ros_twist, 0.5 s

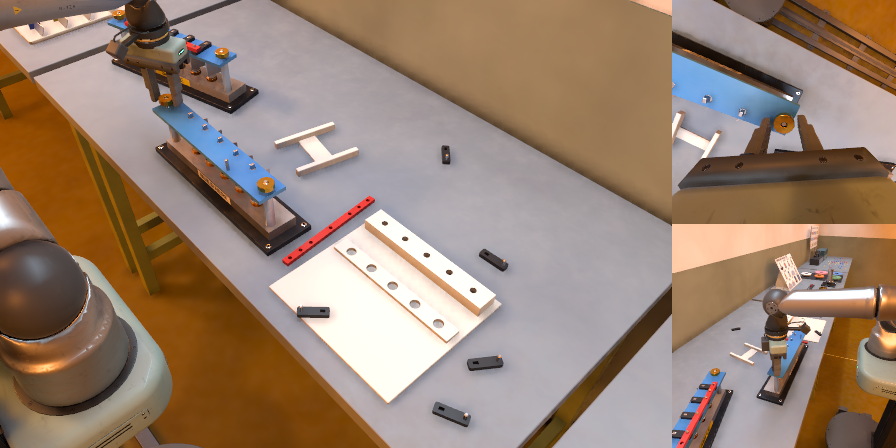R 418 374 136, 0 1 -100, -48 88 0, 38. Camera 24 -570 782, 46 52 -72, 75 -66 -1

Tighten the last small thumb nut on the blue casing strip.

twist: {linear: {x: 0.000, y: 0.000, z: -0.005}, angular: {x: 0.00, y: 0.00, z: 1.44}}
gripper: {position: 0.038}
